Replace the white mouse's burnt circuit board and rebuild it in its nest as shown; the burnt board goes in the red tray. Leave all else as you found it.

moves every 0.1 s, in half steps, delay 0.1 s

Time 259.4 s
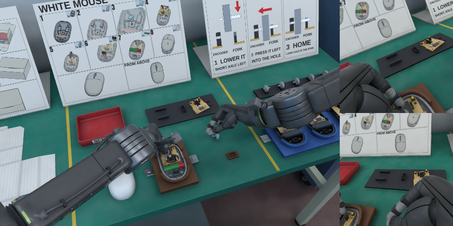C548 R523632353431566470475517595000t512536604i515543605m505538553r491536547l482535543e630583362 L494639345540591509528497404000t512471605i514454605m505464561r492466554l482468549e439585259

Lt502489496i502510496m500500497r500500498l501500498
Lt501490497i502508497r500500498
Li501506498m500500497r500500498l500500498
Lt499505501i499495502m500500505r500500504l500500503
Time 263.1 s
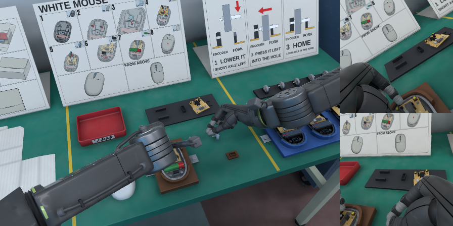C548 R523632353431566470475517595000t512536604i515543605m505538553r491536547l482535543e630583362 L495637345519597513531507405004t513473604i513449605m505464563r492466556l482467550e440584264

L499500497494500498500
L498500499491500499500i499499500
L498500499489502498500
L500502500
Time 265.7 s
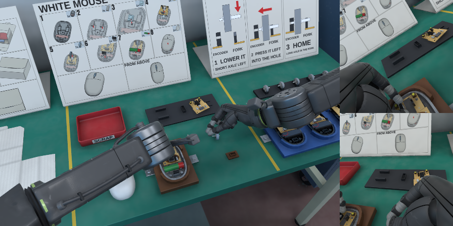C548 R523632353431566470475517595000t512536604i515543605m505538553r491536547l482535543e630583362 L494639345520598507530501405003t513472605i513449605m505463562r492466556l482467550e440584265

Lt500501500
hold
L501500498
L501502498
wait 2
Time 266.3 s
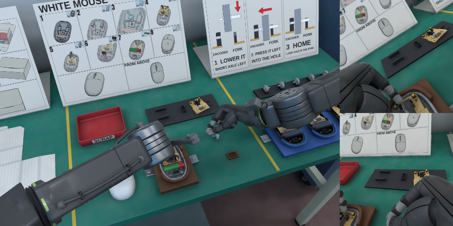C548 R523632353431566470475517595000t512536604i515543605m505538553r491536547l482535543e630583362 L494639345520598507530501405004t513472605i513448606m505463563r492466556l482467550e441584265

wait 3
Lt499500500i501505500
hold
Li501506500
Lt500499500
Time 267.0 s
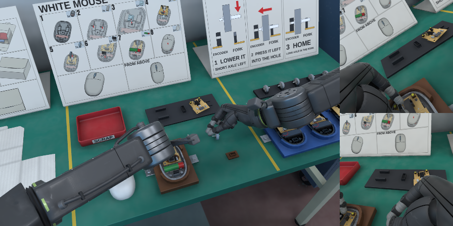C548 R523632353431566470475517595000t512536604i515543605m505538553r491536547l482535543e630583362 L494639345520598507530501405002t513472605i514452606m505463562r492466556l482467550e441584265

Lt501495499i501505498m500500499r500500499l500500499
Lt501490497i501509496m500500497r500500497l501500498
Li501509496
Lt500490497i501509497m500500497r500500497l501500498
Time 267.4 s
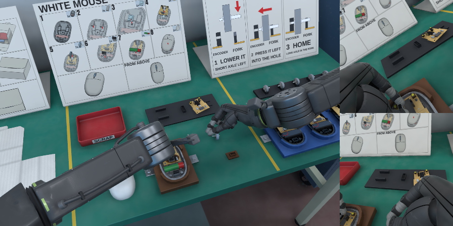C548 R523632353431566470475517595000t512536604i515543605m505538553r491536547l482535543e630583362 L494639345520598507530501405000t513471604i514453606m505463561r492466554l482467549e441584265

Lm500500497l501500498
L498498499t501491497r500500498
Lm500500497r500500498l500500498
hold
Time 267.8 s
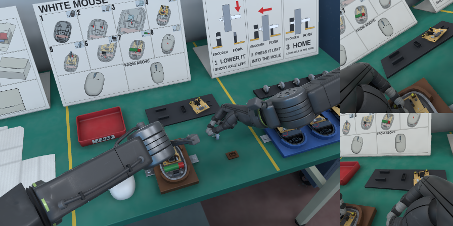C548 R523632353431566470475517595000t512536604i515543605m505538553r491536547l482535543e630583362 L494639345520598507530501405000t513470604i513453606m505463558r492467552l483467547e441584265

L501500498i502510496m500500498r500500498l500500498
Lm500500498r500500498
hold
hold
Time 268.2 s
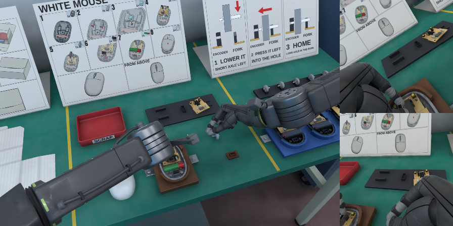C548 R523632353431566470475517595000t512536604i515543605m505538553r491536547l482535543e630583362 L494639345520598507530501405000t513471604i514454605m506463555r492467549l482467545e441584265

L501498498i501509497m500499498r500499499l500499499
L501494498
L501492498
L501490498
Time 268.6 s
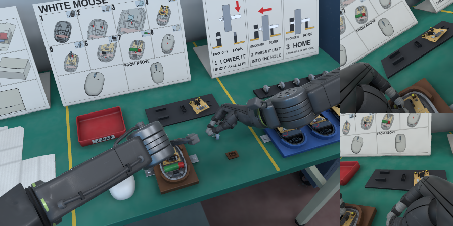C548 R523632353431566470475517595000t512536604i515543605m505538553r491536547l482535543e630583362 L494639345520598507530501405000t513470604i514453606m506462553r492466548l482466544e441584265

L499488497r499499499l500499499
L499484497
L501482498
L501482498
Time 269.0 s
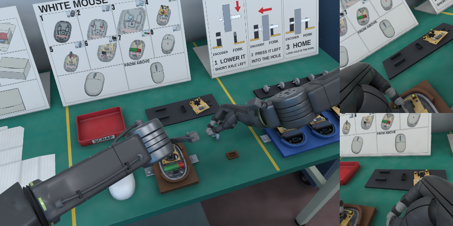C548 R523632353431566470475517595000t512536604i515543605m505538553r491536547l482535543e630583362 L494637345520598507530501405000t513470604i514454606m506462553r491465547l482465543e440583265

L502484497r500499500
L502486497
hold
hold
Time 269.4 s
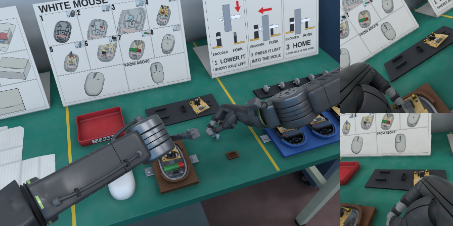C548 R523632353431566470475517595000t512536604i515543605m505538553r491536547l482535543e630583362 L494634345520598507530501405000t513470604i514454606m506462553r491464547l482465543e440582265

hold
L497498501
L482494509
L461490517
L449486525
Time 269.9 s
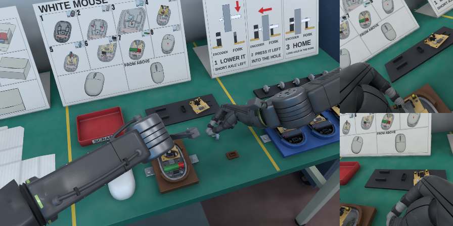C548 R523632353431566470475517595000t512536604i515543605m505538553r491536547l482535543e630583362 L494634345520598507530501405000t513470604i514454606m506462553r491464547l482465543e440582264

L442486528
L433490534e498488492
L424496540
L421498545
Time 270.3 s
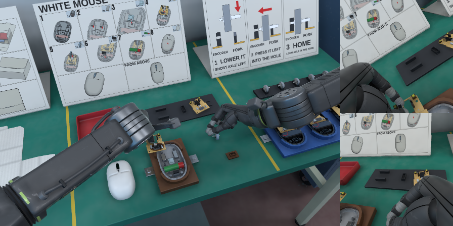C548 R523632353431566470475517595000t512536604i515543605m505538553r491536547l482535543e630583362 L484632350520598507530501405000t513470604i514454606m506462553r491464547l482465543e440580262

L419498546
L421498545
L419500544
L417502542
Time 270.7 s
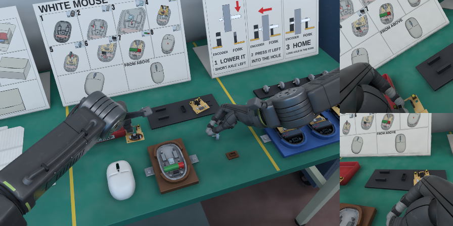C548 R523632353431566470475517595000t512536604i515543605m505538553r491536547l482535543e630584362 L470632358520598507530500405000t513470604i514454606m506462553r491464547l482465543e440580263

L420504542
L428508538e509506526
L437514532
L443518526
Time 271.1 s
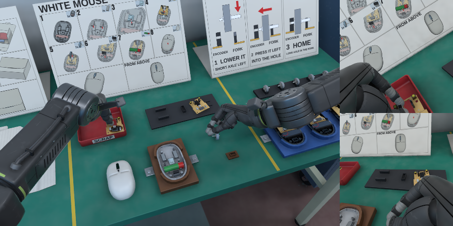C548 R523632353431566470475517595000t512536604i515543605m505538553r491536547l482535543e630584362 L456633366520598507530500405000t513470604i514454606m506462553r491464547l482465543e441581266

L450520524
L465522519
L482528512
L494530505
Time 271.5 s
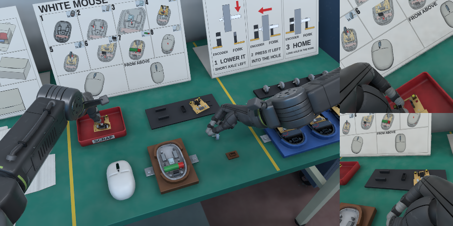C548 R523632353431566470475517595000t512536604i515543605m505538553r491536547l482535543e630583362 L447636370520598507530500405000t513470604i514454606m506462553r491464547l482465543e442584270

L497532501
L498522499
hold
hold
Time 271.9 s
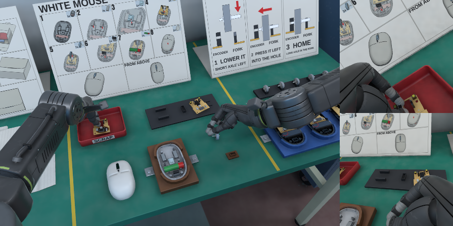C548 R523632353431566470475517595000t512536604i515543605m505538553r491536547l482535543e630583362 L446642371520598507530501405000t513470604i514454606m506462553r491464547l482465543e443586271

hold
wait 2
L501500498
L501504498
L501506498
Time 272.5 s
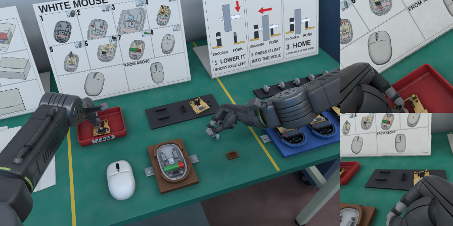C548 R523632353431566470475517595000t512536604i515543605m505538553r491536547l482535543e630583362 L446642371520598507530501405000t513470604i514454606m506462553r491464547l482465543e443587271

L501506498
L501504498
L501504498
L501506498
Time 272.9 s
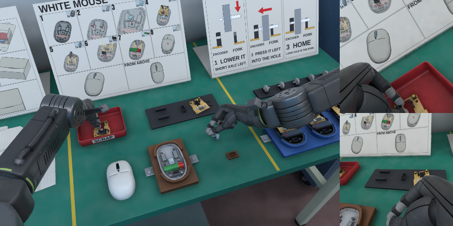C548 R523632353431566470475517595000t512536604i515543605m505538553r491536547l482535543e630583362 L446643371520598507530501405000t513470604i514454606m506462553r491464547l482465543e443587271

L501506498
L501506498
L501506498
L501498498
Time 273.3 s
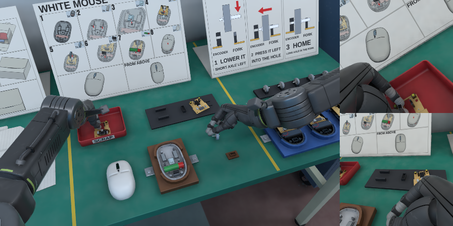C548 R523632353431566470475517595000t512536604i515543605m505538553r491536547l482535543e630583362 L446644371520598507530501405000t513470604i514454605m506462553r491464547l482465543e443588271

hold
hold
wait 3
Rt502511496i501489495 Lt500494499i501507498
Rt501503498i500496498m500499502r500500501l500500501 Lt500498500i500502500
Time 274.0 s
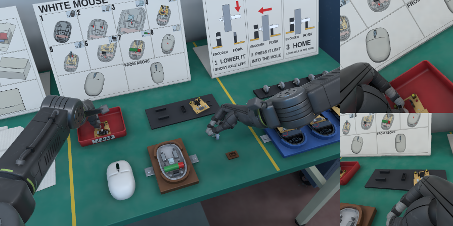C548 R523632353431566470475517595000t512536604i515543605m505538553r491536547l482535543e630583362 L446644371520598507530501405000t513470604i514454605m506462553r491464547l482465543e443588271

Rt501490500i499509500m500498506r500499503l501499504 L501498498t500501500i500499500
Rt501482500i498517500m500499506r500498507l501497505 Li500499500
Rm500500505r500499504l501499505 Lt500502499i500498499
Rl500500503 Lt500502500i499497500
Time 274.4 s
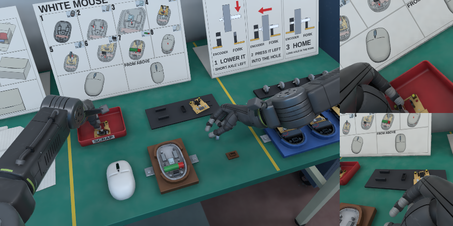C548 R523632353431566470475517595008t513525604i514555605m505536559r491534552l483533547e630583362 L446644371520598507530501405002t512472605i513452606m506462552r491464547l482465543e443588271

Rm500500502r500500502l500500502 Lt500502500
Rm500500502 Li500498500
Rr500499502
hold
